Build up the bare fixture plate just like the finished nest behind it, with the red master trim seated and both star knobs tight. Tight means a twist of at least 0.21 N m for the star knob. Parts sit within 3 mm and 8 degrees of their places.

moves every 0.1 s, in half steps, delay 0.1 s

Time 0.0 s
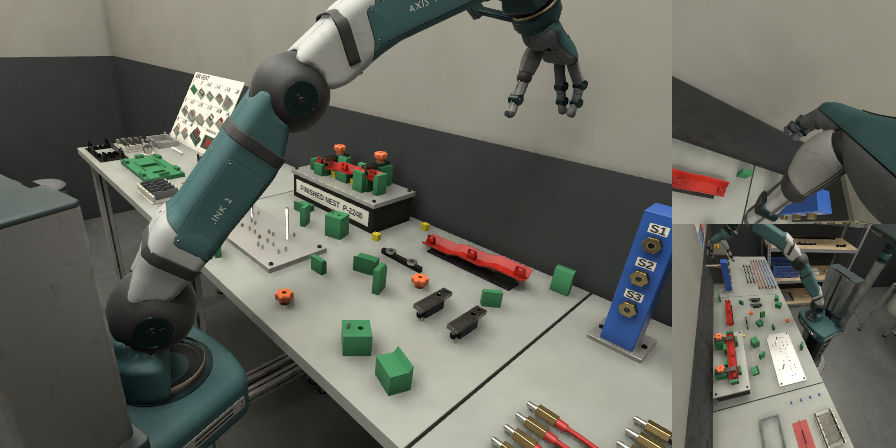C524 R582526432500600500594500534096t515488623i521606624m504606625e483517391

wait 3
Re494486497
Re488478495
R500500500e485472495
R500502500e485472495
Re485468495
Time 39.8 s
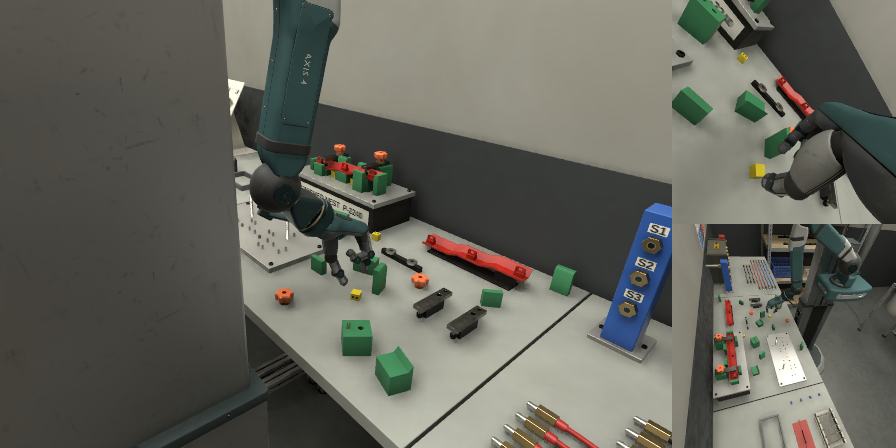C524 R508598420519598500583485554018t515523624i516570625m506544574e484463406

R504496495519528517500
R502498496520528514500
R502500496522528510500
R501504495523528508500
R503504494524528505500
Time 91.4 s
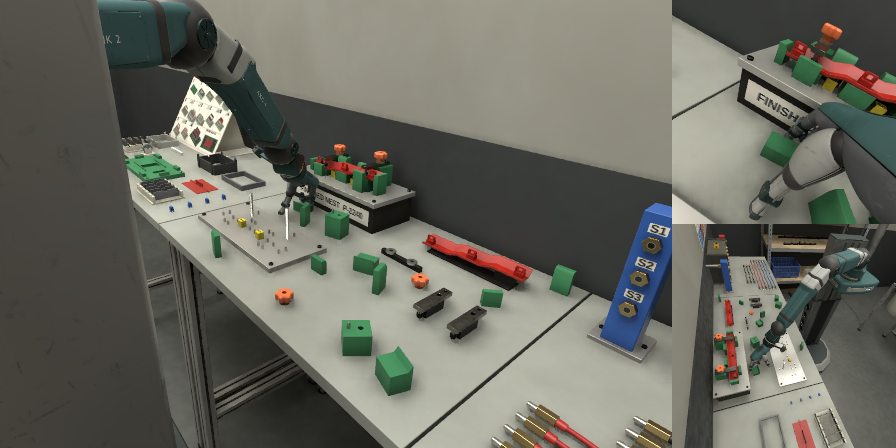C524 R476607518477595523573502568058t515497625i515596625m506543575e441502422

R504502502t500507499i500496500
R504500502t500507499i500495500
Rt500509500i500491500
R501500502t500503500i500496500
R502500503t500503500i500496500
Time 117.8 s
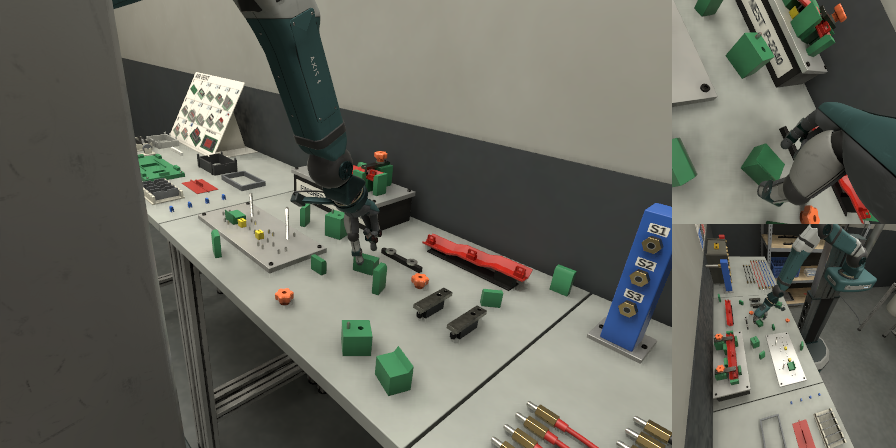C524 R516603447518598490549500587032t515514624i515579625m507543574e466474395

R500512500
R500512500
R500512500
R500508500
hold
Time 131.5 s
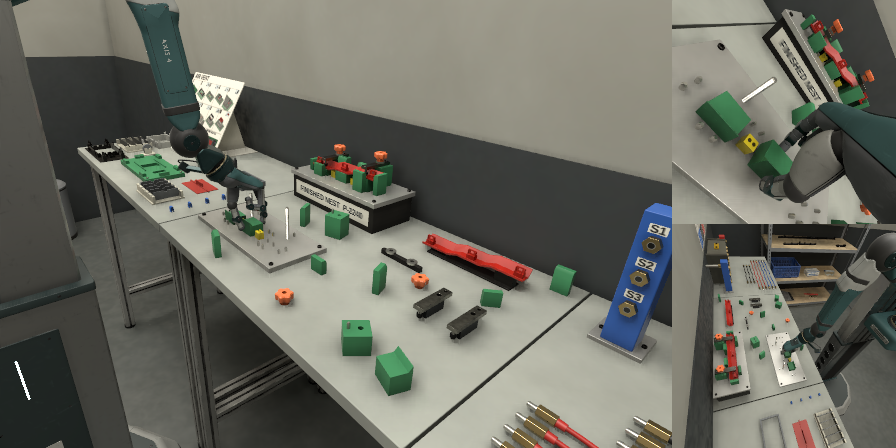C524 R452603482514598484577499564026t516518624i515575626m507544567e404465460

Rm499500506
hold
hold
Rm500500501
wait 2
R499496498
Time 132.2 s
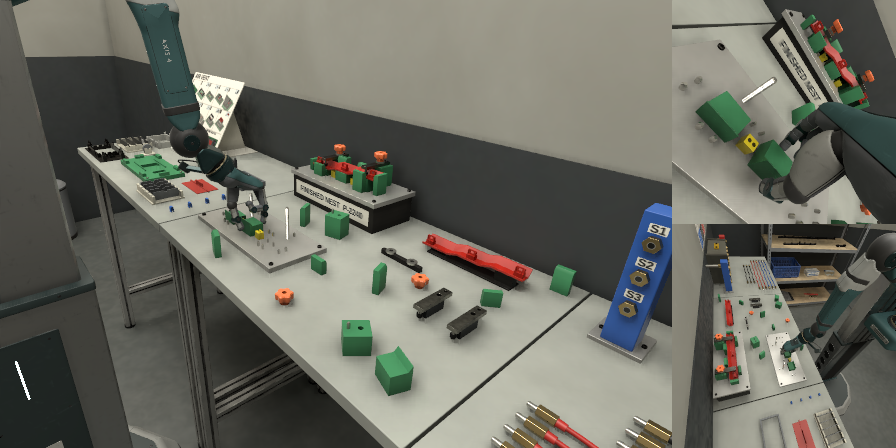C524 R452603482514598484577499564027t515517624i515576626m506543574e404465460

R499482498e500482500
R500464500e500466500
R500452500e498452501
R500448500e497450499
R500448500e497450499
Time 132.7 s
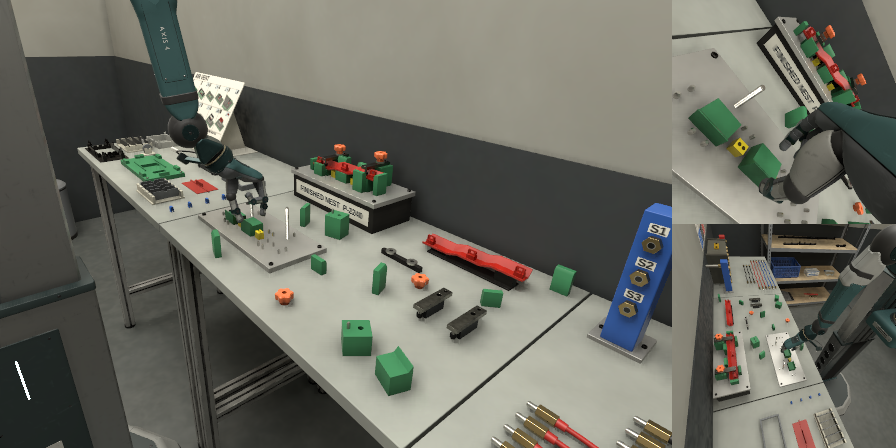C524 R451594482514598484577499564027t515517624i515576626m506543574e404456460

R500458500e501458502
R500476500e506474503
hold
hold
hold
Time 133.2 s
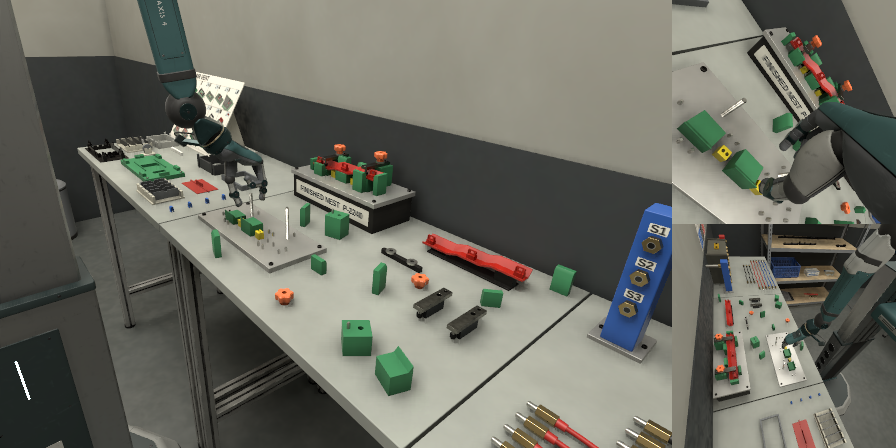C524 R452588482514598484577499564027t515517624i515576626m506543574e405451460

hold
hold
R481496490504506502500t500504500i500496500
R456492479508514507500t500508499i500492499m500500498
R433488467514522508500t500503500i500496500m500500501
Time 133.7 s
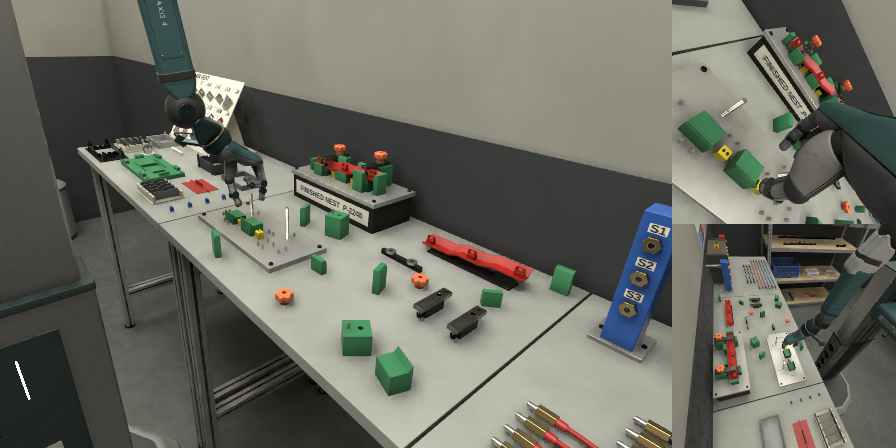C524 R447587481511598486580499560022t515520624i515573625m506543574e404449460

R421486460518528511500t501508499i501492499m500500498
R423488459516528512500t500499500i500501500m500500501
R432494463513524511500i499500500
R451498471508518507500t499497501i499503501
R468498481506512503500
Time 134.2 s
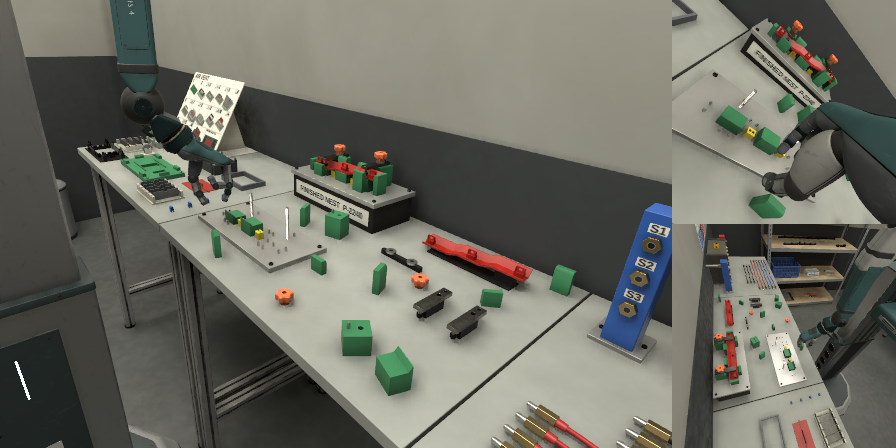C524 R430585472502600497590499543019t515523624i515570625m506543574e402444457

R485498490504506502500i500501500
hold
hold
hold
B499500500
B491500499
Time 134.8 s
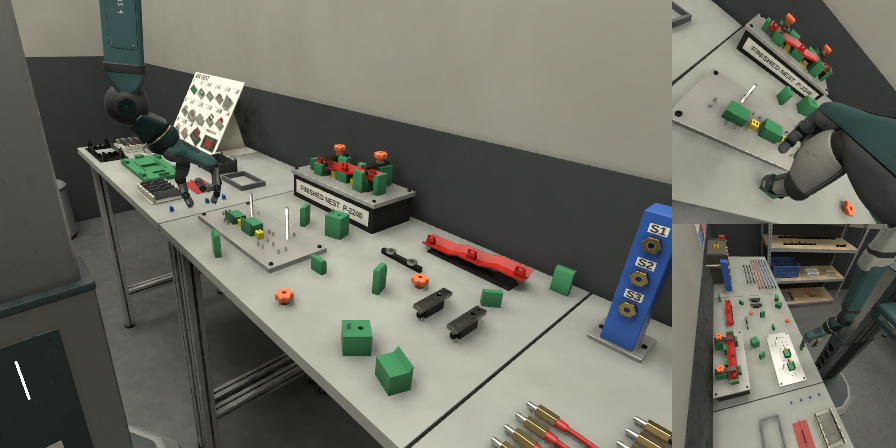C524 R428585470501600499592500539020t515522625i515571626m506543574e402444456

B477500497
B467500495
B468500495
B480500496
hold
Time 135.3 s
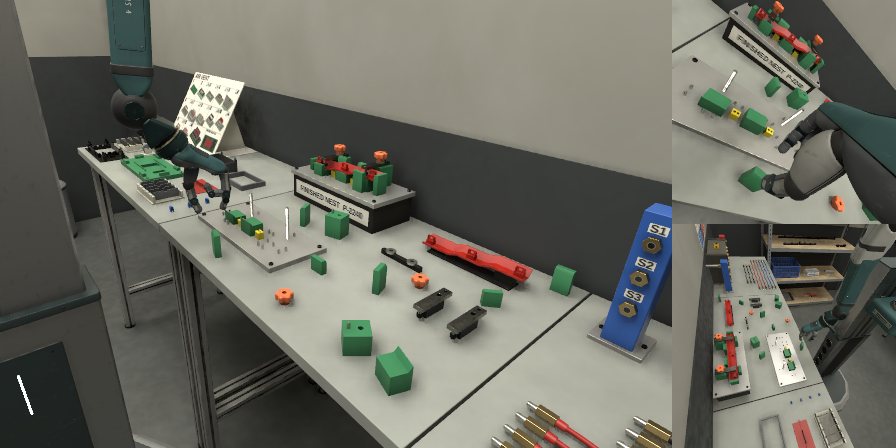C524 R437585459501600499593500538020t515522625i515571626m506543574e410444446

hold
hold
hold
hold
hold
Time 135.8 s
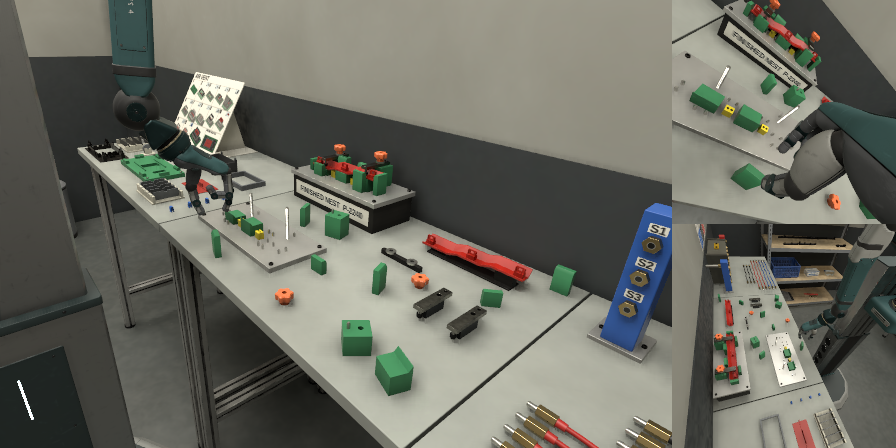C524 R437585459501600499593500538020t515522625i515571626m506543574e410444446

R498512501
R499524498
R499532498
R499530498
R499526498
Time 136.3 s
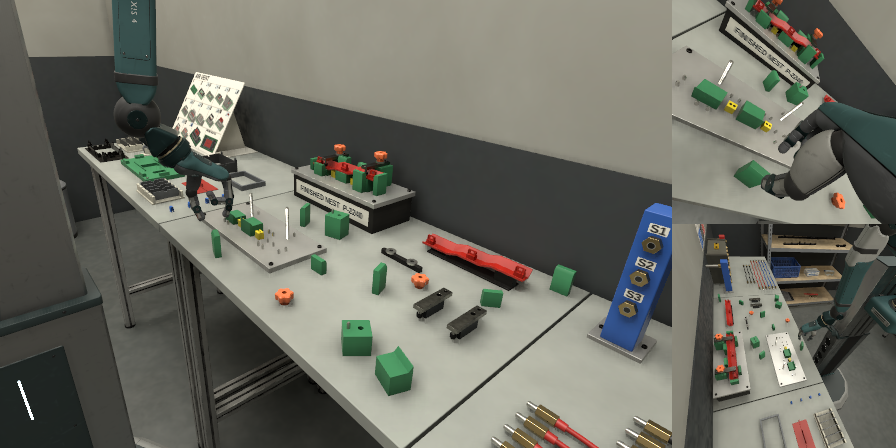C524 R436590460501600499593500538020t515522625i515571626m506543574e414449447

R499520498500500500500
R500514500
R500510500
hold
hold
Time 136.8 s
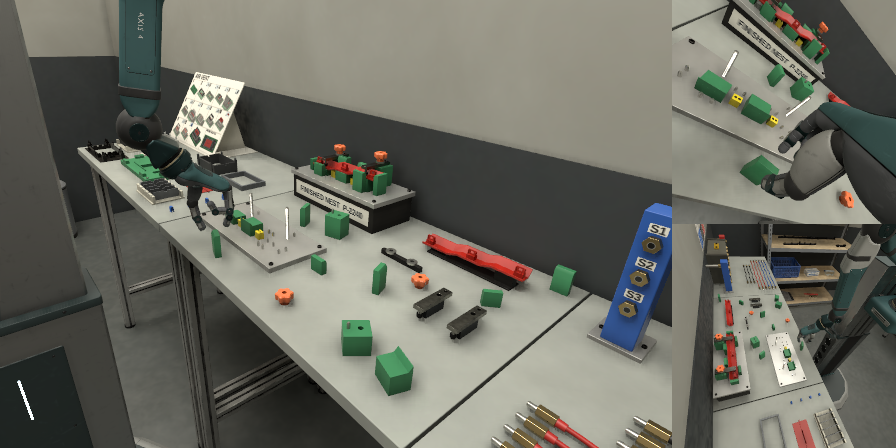C524 R436594459501600499593500538020t515522625i515571626m506543574e415453448

R500500500
hold
hold
R500504500
R500510500498498501500
R502512499
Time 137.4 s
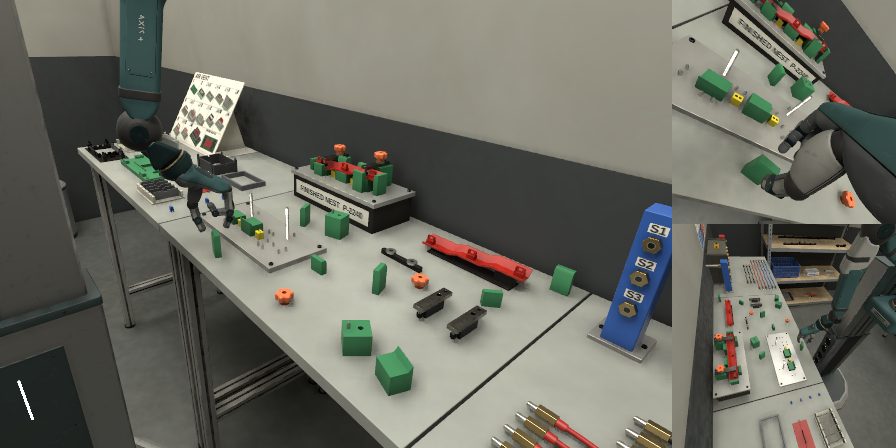C524 R436595459501600499592500538020t515522625i515571626m506543574e416454448

R503512501
R503510501
R501510502
R500512500
R500512500
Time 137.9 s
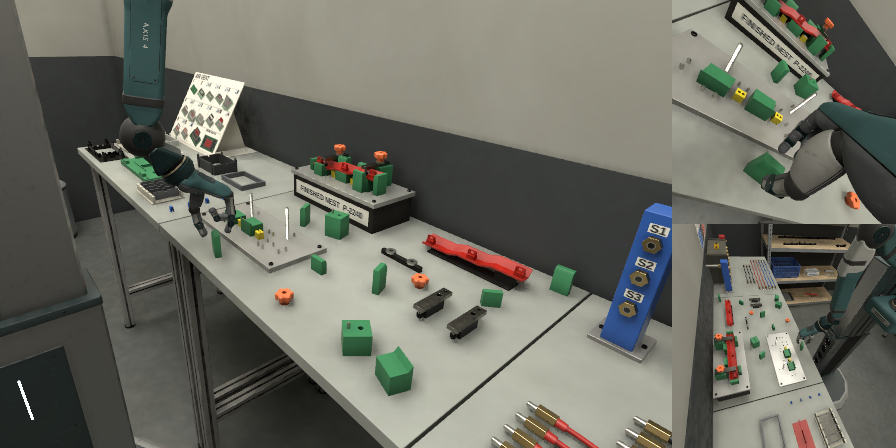C524 R437598460500600498592500538020t515522625i515571626m506543574e417457448

R500512500
R500512500
R500512500
R500512500
R500508500
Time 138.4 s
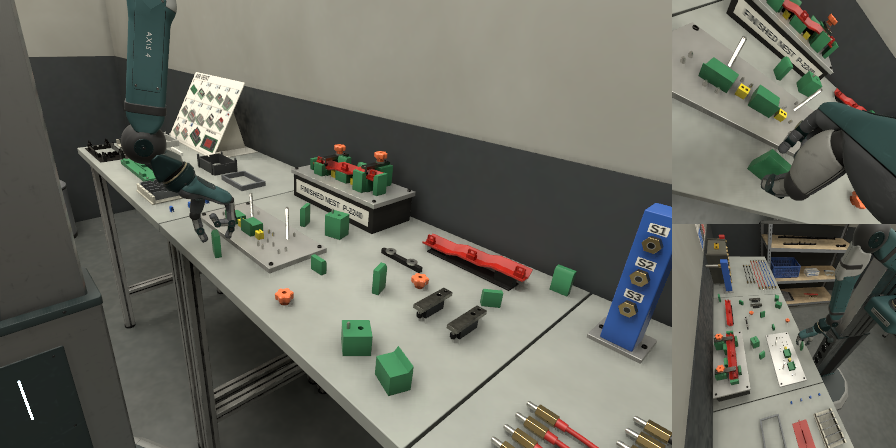C524 R437601460500600498592500538020t515522625i515571626m506543574e419460449

hold
hold
Rt500507500i500495500
hold
R497500499t500506500i500494500
Rt500506500i500494500
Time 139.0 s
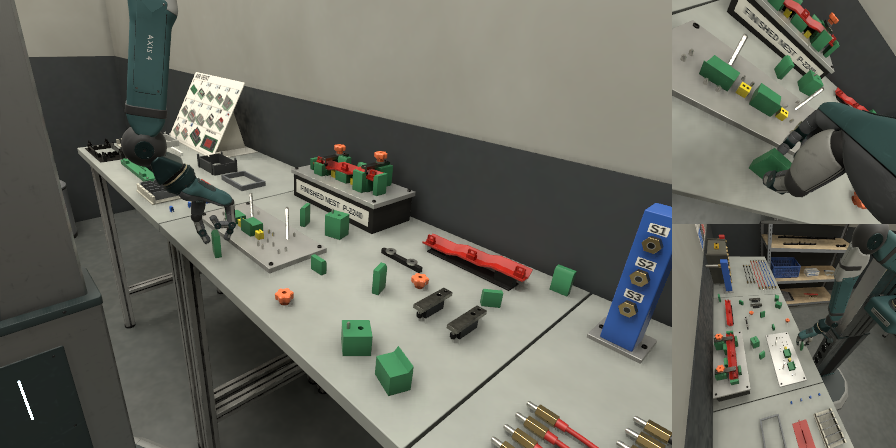C524 R436601459500600498592500538012t515528625i515567626m506543574e419461449

Rt500505500i500494500
Rt500505500i500494500
Rt500506500i500494500
Rt500506500i501494500
Rt501504499i501496499
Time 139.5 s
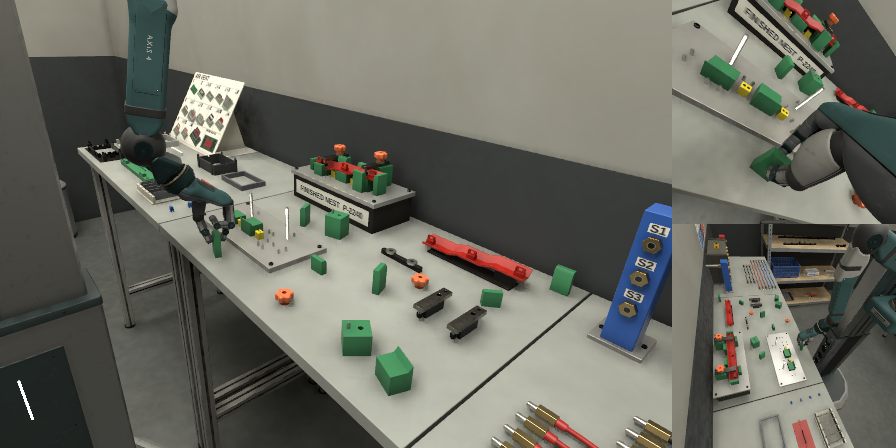C524 R436601459500600498592500538002t515534625i515560626m506543574e419461449

Rt501511496i502489496m500500498
Rt502518493i503482493m500500497
Rt502520492i503481492m500500497
Rt502521492i503480492m500500497
Rm500500497
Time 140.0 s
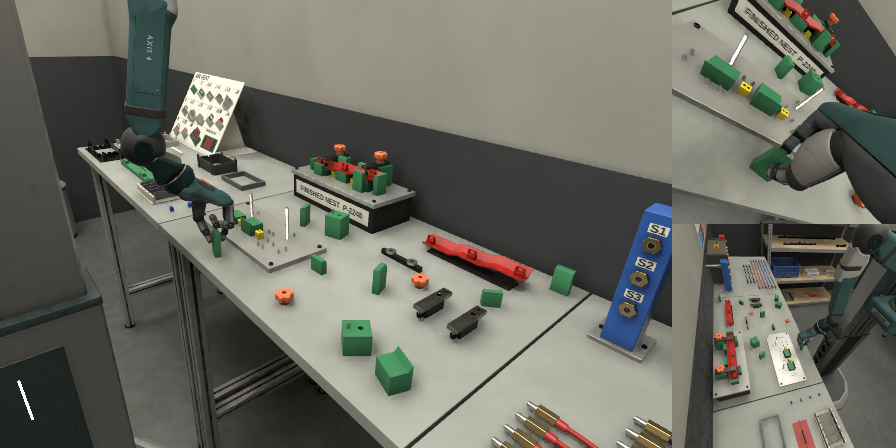C524 R436601459500600498592500538001t515536624i516558626m506544571e419461449

Rm500500497
Rm500500497
hold
Rm500500497
hold
Ri504480492m500500497
R500498500
R500494500
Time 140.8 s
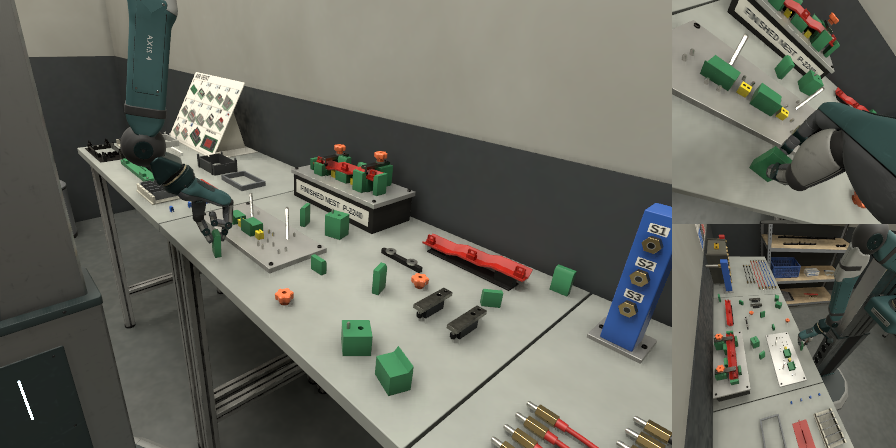C524 R436601459500600498592500538001t515536624i517558626m506544565e419461449

R500488500i501479491m500501498
R502474499
R501458502t506519493m500501499
R506438510500498500500
R510428525499494498500
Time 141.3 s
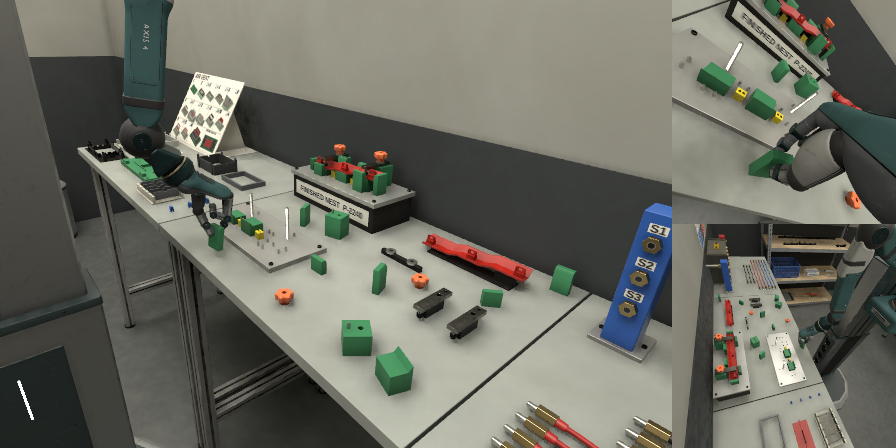C524 R437595460500600498592500539000t512536624i521558626m506545562e415452448

R516440551501488497500t508519493
R518462575501484497500
R521480589501482497500
R520490590501482497500t508520493i498479491
R520490590501482497500
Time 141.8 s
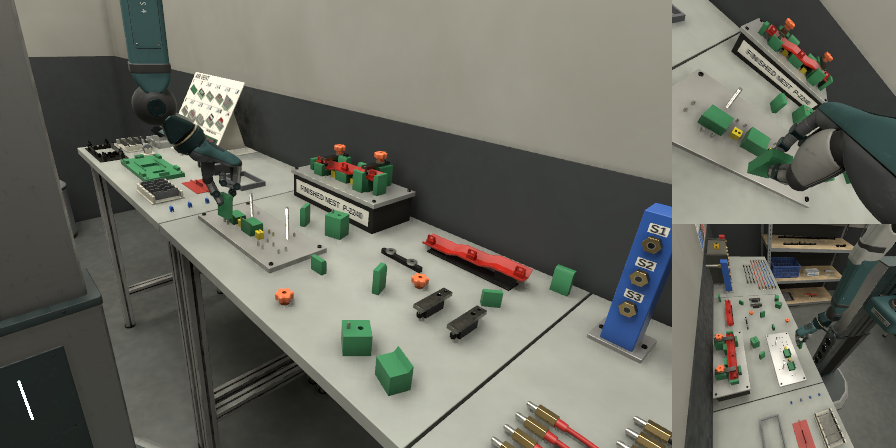C524 R441584475503600499587498550000t514536624i521558626m506545562e406444454

R520486590501484497500
R517486585503486498500
R512490574503488498500t508520492
R508492553502492499500
R505494536502494499500
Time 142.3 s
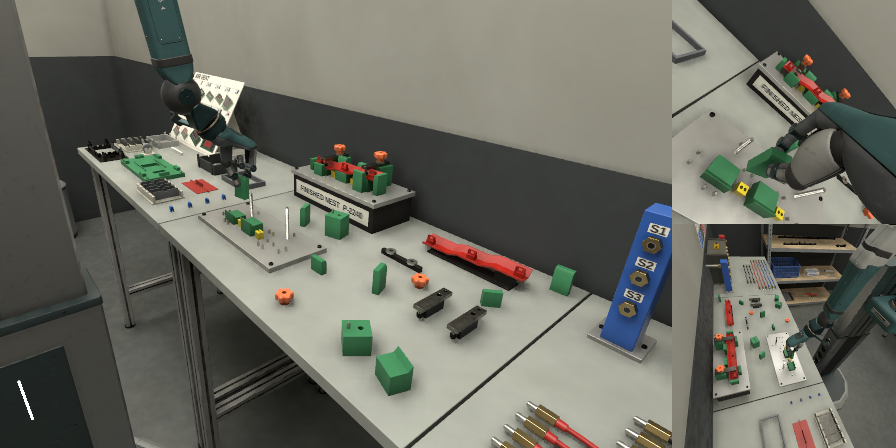C524 R446581497505600500579496561001t518536624i522558626m506545562e402445461

R502496520
hold
hold
hold
B496500500
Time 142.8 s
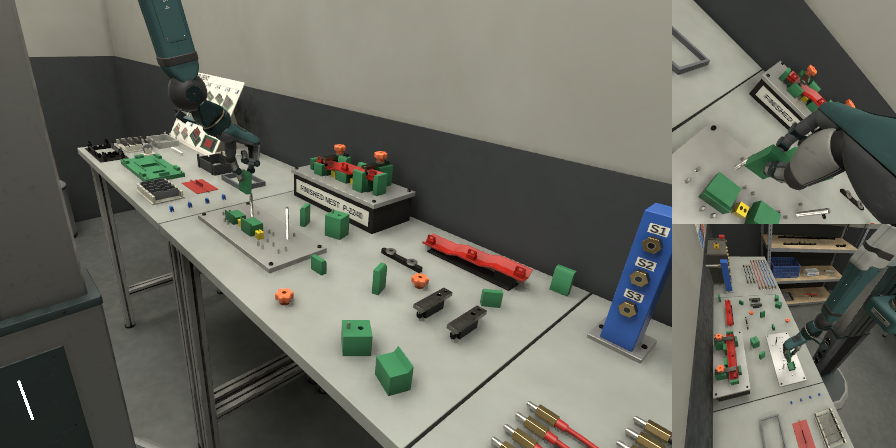C524 R446580499505600501579495562001t520536625i522558626m506545562e402445462

B487500500
B479500500
B481500499
hold
hold
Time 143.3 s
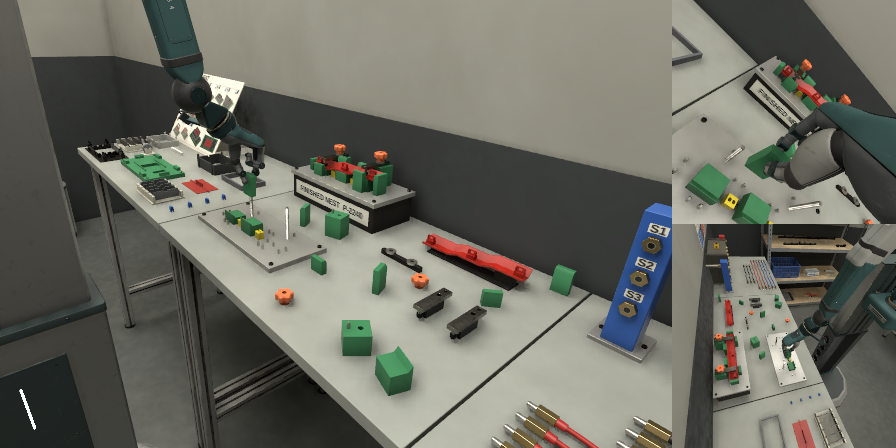C524 R451580493505600501579495562001t520536625i522558626m506545562e406445457

hold
hold
hold
hold
hold
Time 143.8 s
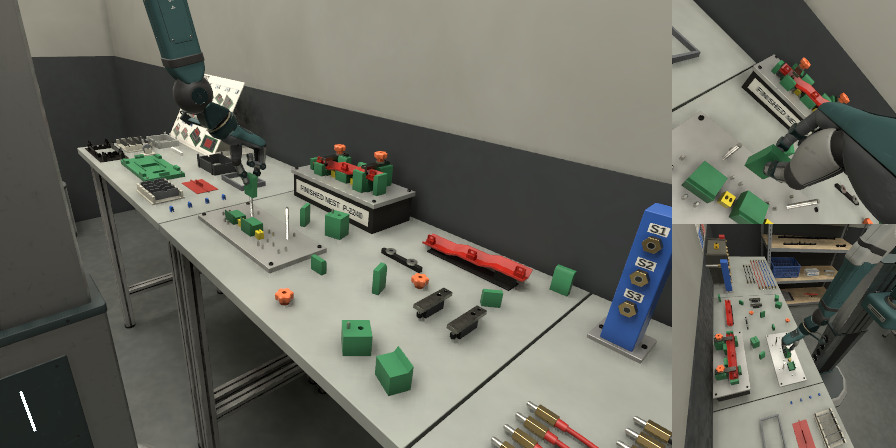C524 R451580494505600501579495562001t520536625i522558626m506545562e406445457

hold
hold
hold
B508500501
B522500504
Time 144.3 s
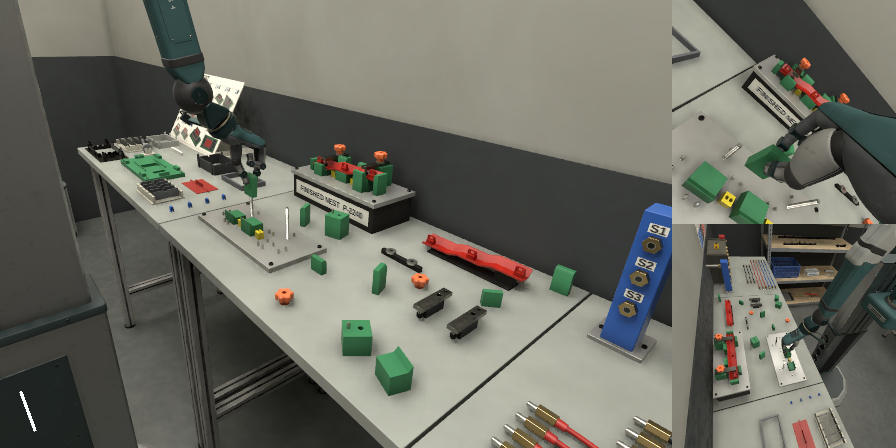C524 R450580494505600501579495562001t520536625i522558626m506545562e406445458

B537500507
B544500510
B540500509
B527500507
hold
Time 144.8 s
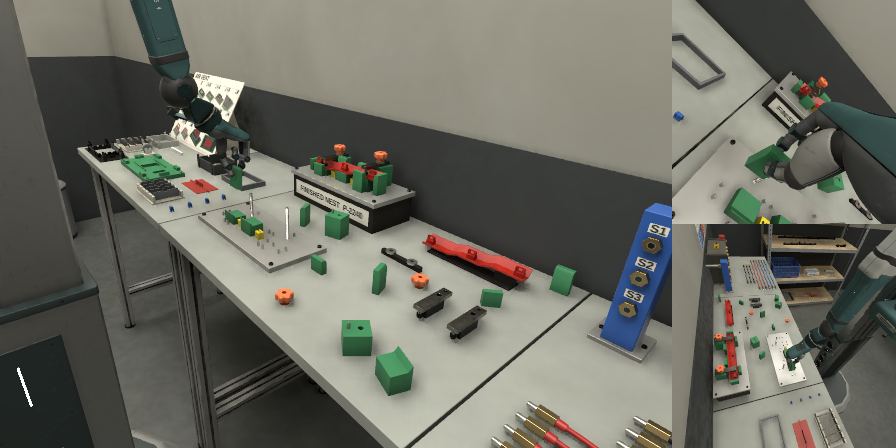C524 R436580511505600501577495564001t520536625i522558626m506545562e393445473

hold
hold
hold
hold
R509500488499502498500 B500500500
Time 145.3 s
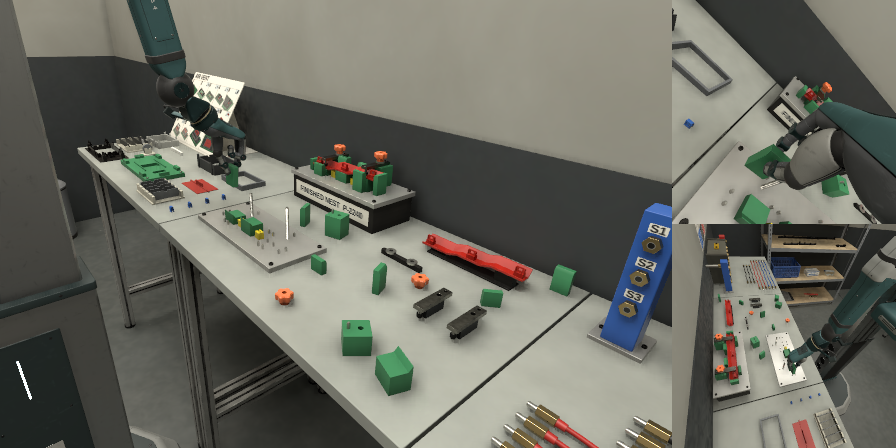C524 R436580511505600501577495564001t520536625i522558626m506545562e392445473

R520502475
R529504462497504495500
R535506457497506495500
R540506449496506493500
R542506448496506493500
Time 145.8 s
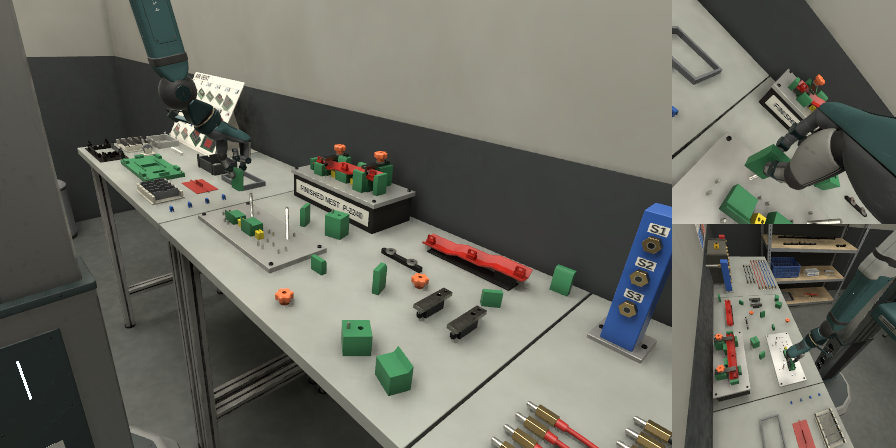C524 R442581504508600499579494561001t520536625i522558626m506545562e397446469

R537514451496506493500
R529526458497504495500
R519538473
R512540489499502498500
R504534495
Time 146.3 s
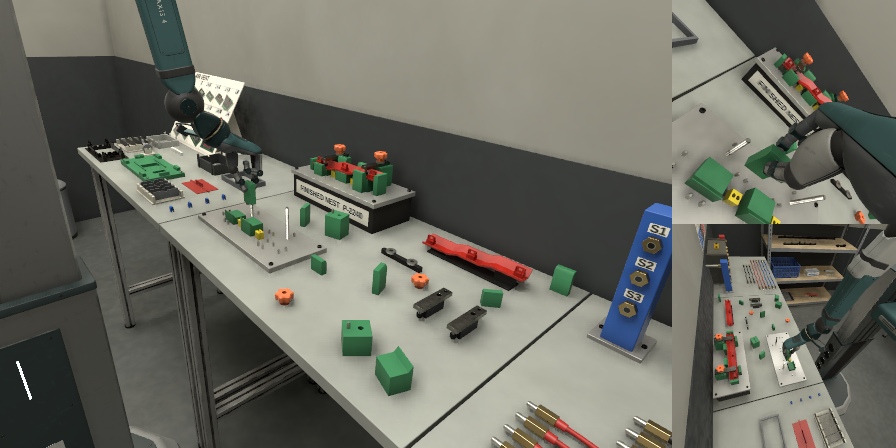C524 R450588494512599496581492558001t520536625i522558626m506545562e403453466

R502524496
R500516496
R501512497
R500508500
R500508500
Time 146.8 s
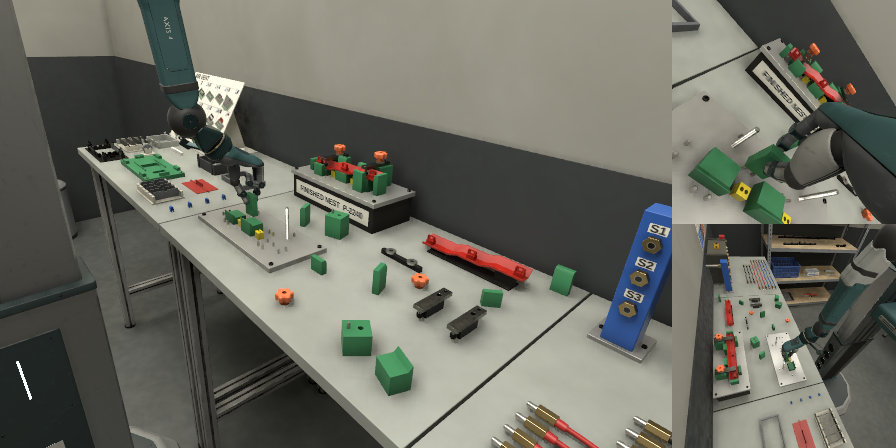C524 R450593493513599496581492558001t520536625i522558626m506545562e405457466

R500508500
R499508498
hold
hold
hold
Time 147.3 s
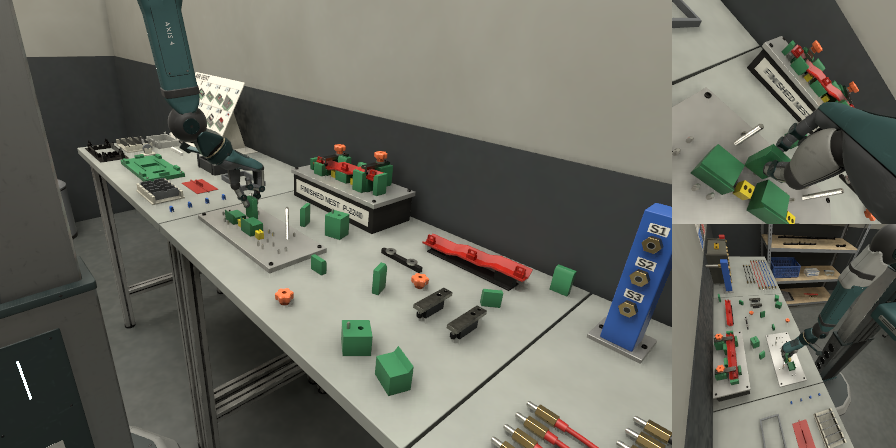C524 R450594493513599496581492558001t520536625i522558626m506545562e405458467

R501500502
R504502502
R503506501
R502506499
hold
R500502500
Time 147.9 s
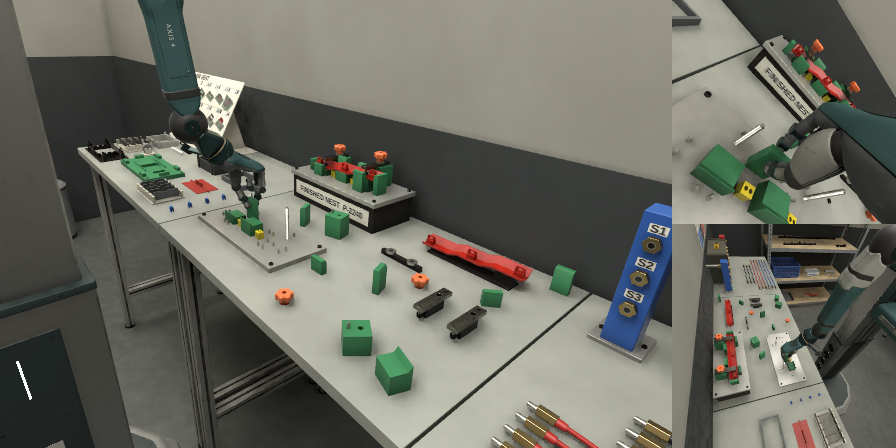C524 R451595493513599496581492558001t520536625i522558626m506545562e406459467

hold
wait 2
R500500500
R500502500
hold
R500504500t504520493i498478490
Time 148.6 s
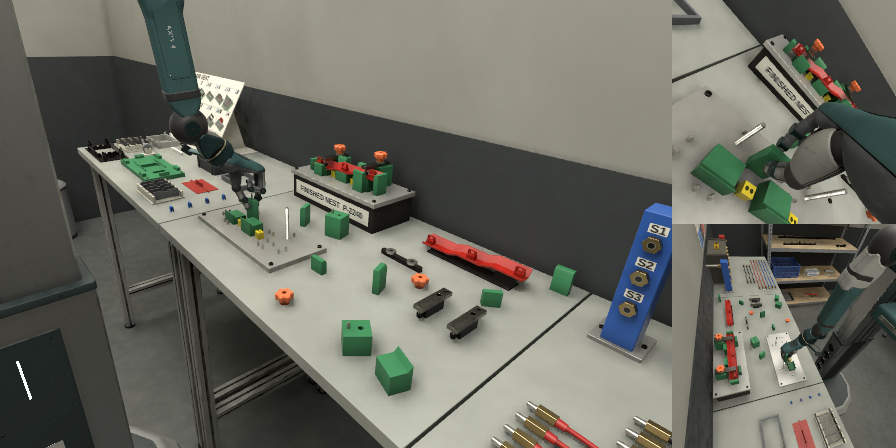C524 R451596493513599496581492558001t520536625i522558626m506545562e406460467

hold
R502504499
R502504499i503481492
R502506499
hold
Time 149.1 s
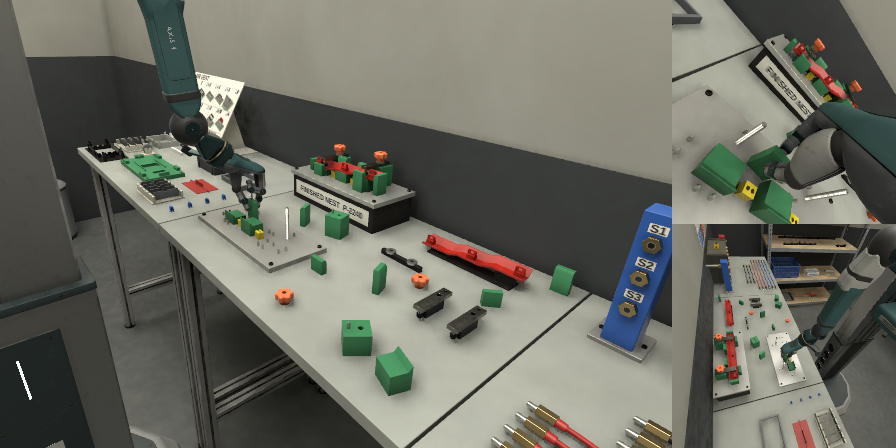C524 R451596494513599496581492558001t520535625i518558626m506545562e406460467

R502506499
R500500500t503520492i501480491
hold
Ri499479490
Ri494478489
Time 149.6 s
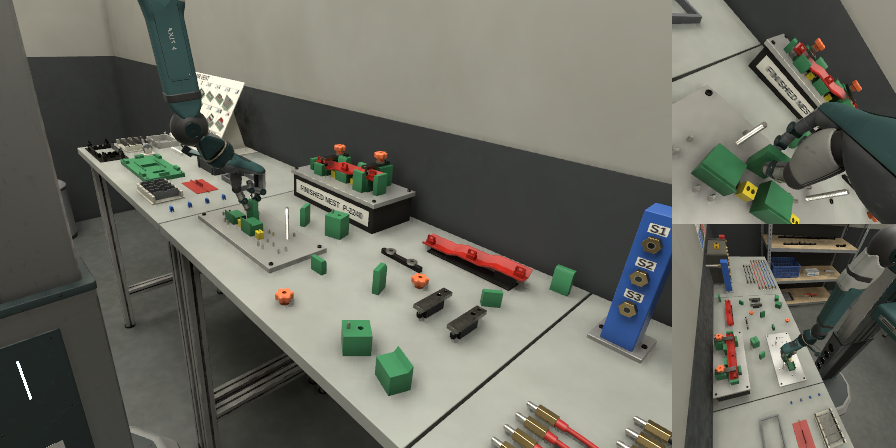C524 R451597494513599496581492558001t521534625i524557626m506545562e406460467

Ri496479490
Ri501482493
Ri500481492
hold
R502500499i503482493
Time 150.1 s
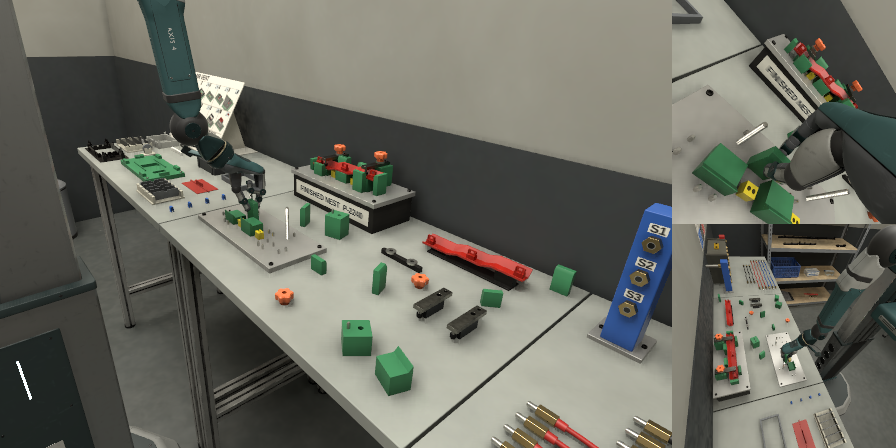C524 R450597494513599496581492558002t519534625i516557625m506545562e406460467

R504500500
R503500501
R503502501
hold
R502504499
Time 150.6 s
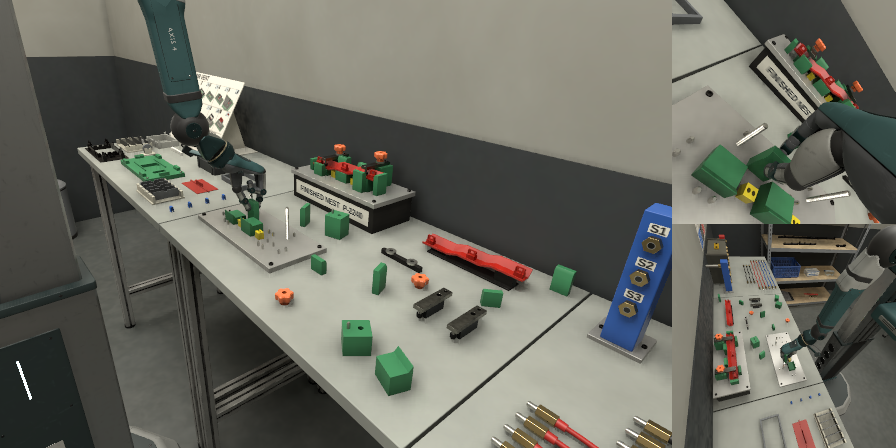C524 R451597494513599496581492558001t518535625i516558626m506545562e406460467

R502506499
Rt503521492
R502504499
R502504499
R502506499
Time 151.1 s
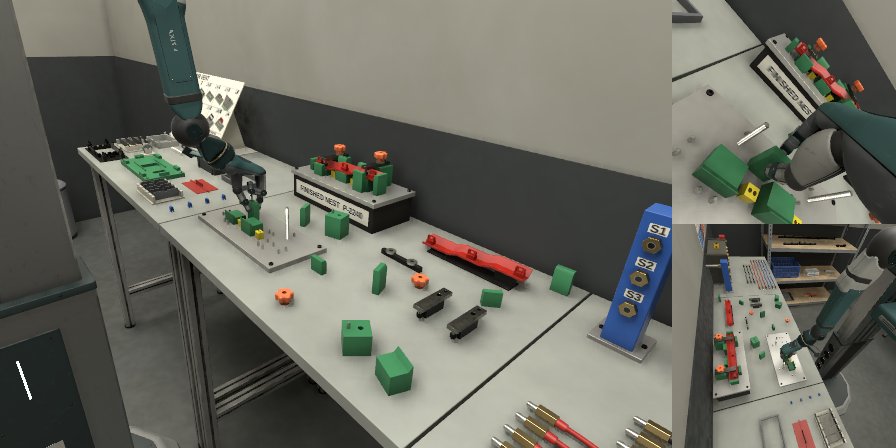C524 R451598494512599496581492558001t518535625i516558626m506545562e406461467

R502506499
R501506497
hold
R502504499
hold
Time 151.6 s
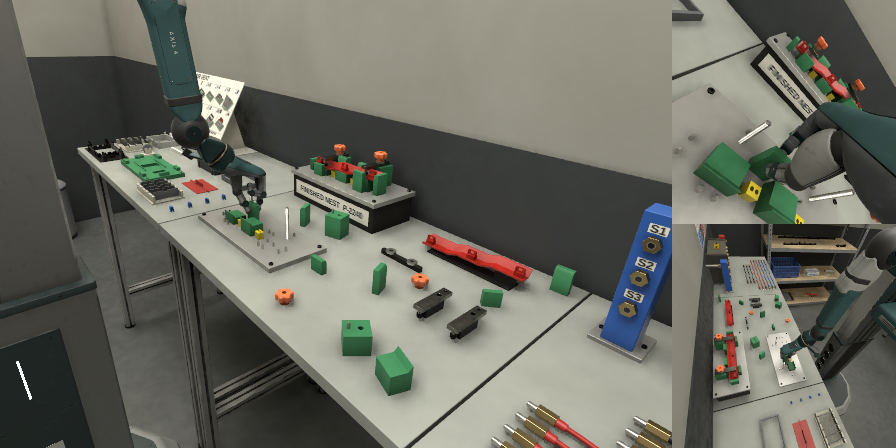C524 R451598494513599496581492558001t518535624i516558626m506545562e407462468

Rt503520493i504481492
hold
hold
Rt500511497i499488496
Rt499501500i498498500
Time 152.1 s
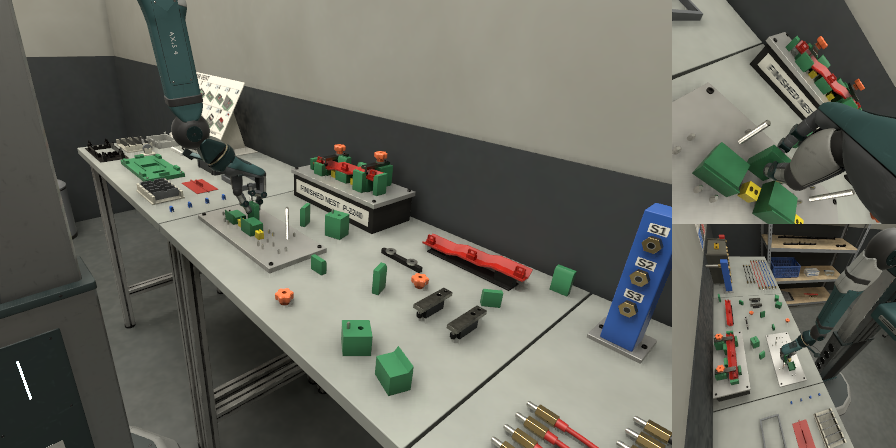C524 R451598494513599496581492558002t519534625i519558626m506545562e407462467

Rt499498500i499502500
Rt500497500i499504500
Rt499492499i498509499m500500502
R500500500t498492499i498509499m500499507
Rt498495500i499506500m500498508
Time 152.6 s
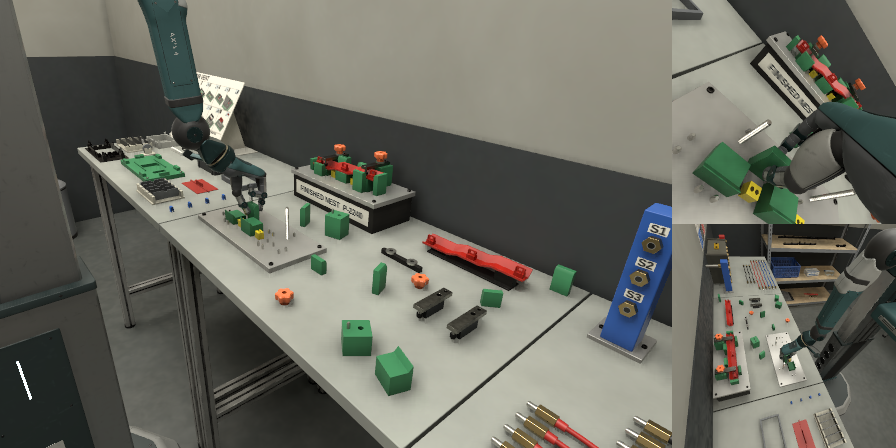C524 R451599494513599496581492558013t517527624i516566625m506545565e407462468

Rt498499500i499502500m500499504
Rt499501500m500500502
Rm500501503
Ri500499500
Rm500500502
Rm500500502
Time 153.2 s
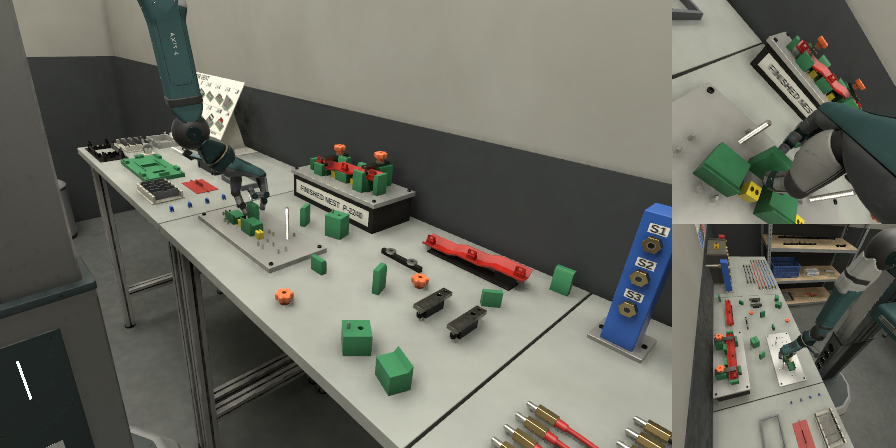C524 R451599494513599496581492558014t515526624i515568626m506544573e407462468

hold
Rm500500502
R500498500
R500494500
R498482501
R498464501
R497448502496496500500
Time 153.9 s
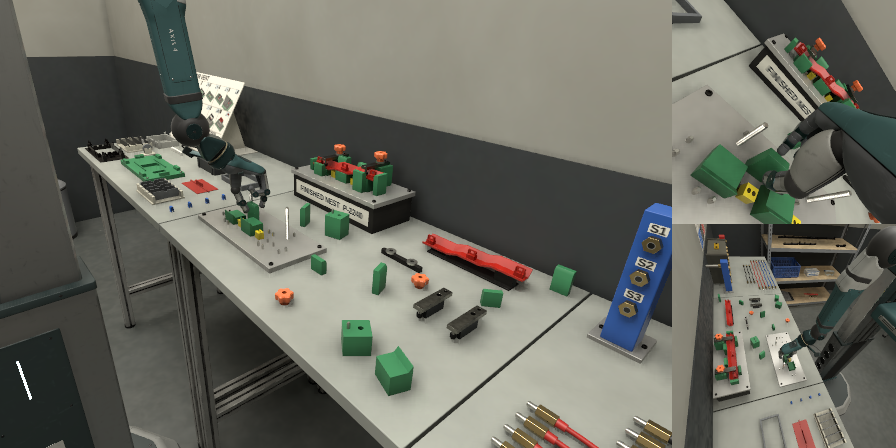C524 R451595494513599496581492558014t515526624i515568626m507544574e406459467

R494440501488488503500
R489448502481482507500t500499500i500501500
R490466503477476509500
R488482503476474507500t500498500i500502500
R488490503476472507500
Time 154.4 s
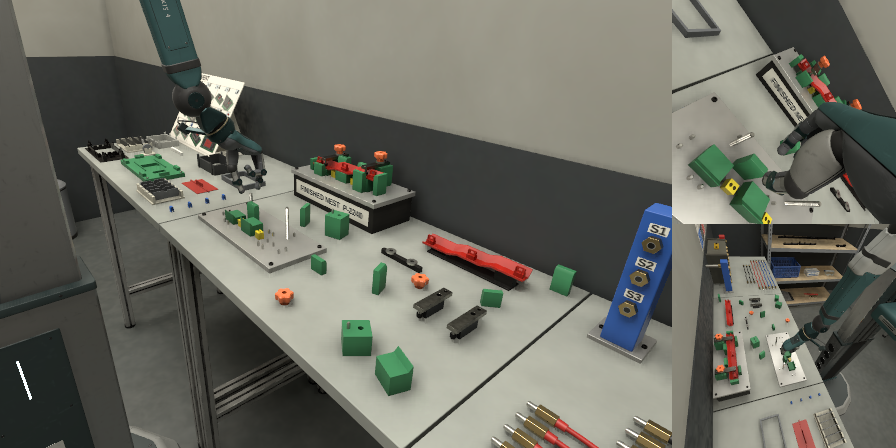C524 R449584494510598483570505571016t515525624i515569626m506544574e400448465

R485492502477472509500t500498500i500502500
R484492500478472510500
R484492500478472510500t500498500i500502500
R486492499480472509500t500499500
R486492499480472509500t500498500
